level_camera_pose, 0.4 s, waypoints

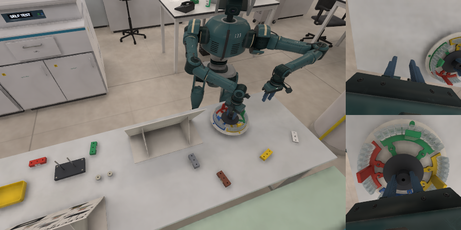R 374 864 743, 0 100 0, 66 0 -75, 33. L 596 786 817, 0 100 0, -95 0 -33, 34. Base. Camera 937, 0 76 65, 100 -1 0
R593716436500600500566500425033 L649697454500600500405500467034 B500500500

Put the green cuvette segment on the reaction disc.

R593717435500600500507500400049 L649697454500600500406500467034
